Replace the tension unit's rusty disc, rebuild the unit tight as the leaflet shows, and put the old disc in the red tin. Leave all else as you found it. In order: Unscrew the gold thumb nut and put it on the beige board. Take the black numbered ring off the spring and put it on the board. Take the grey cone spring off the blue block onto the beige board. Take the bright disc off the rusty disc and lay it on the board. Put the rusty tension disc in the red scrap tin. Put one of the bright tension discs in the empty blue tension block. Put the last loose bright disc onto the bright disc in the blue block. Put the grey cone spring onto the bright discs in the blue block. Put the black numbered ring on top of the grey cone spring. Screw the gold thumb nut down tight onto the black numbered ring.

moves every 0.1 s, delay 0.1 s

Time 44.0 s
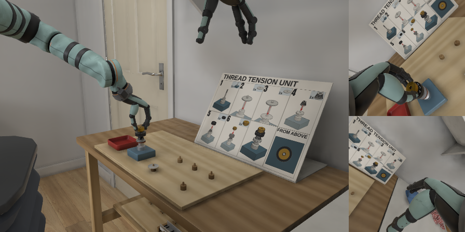C514 R522498388499600500594501534081t513490603i518589604m503589605e498436307 L470565471499600496429496430019t514478605i521447605m505447605e388487470

L499499499500455500500
L499499499500455500500
L499499499500456501500
L499499499500466501500
L499498499500484501500
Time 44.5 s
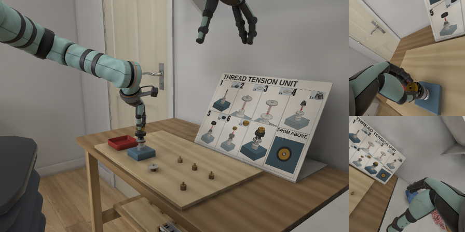C514 R522498388499600500594501534081t513490603i518589604m503589605e498436307 L469564471504600496506496400019t514478605i521448605m505447605e400499467

hold
hold
L499499499
Lt501492498i499504499m500501499
L499499499500501500500t499500500i500501500m500501500
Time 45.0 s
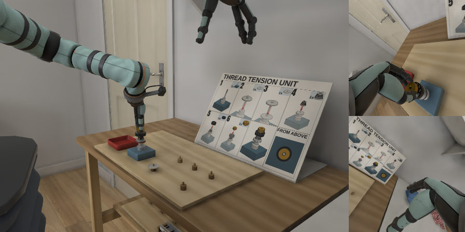C514 R522498388499600500594501534081t513490603i518589604m503589605e498436307 L469564471504600497520496402019t513478605i521448605m505447605e403501466

L499499499500502500500t500501500i500499500m500499500
L499499499500504500500t500502500i500498500m500498500
L499499499500515500500t500502500i500497500m500497500e491493503
L499499499500534500500t500502500i500497500m500497500
L499498499500546500500t500506499i500492500m500492500
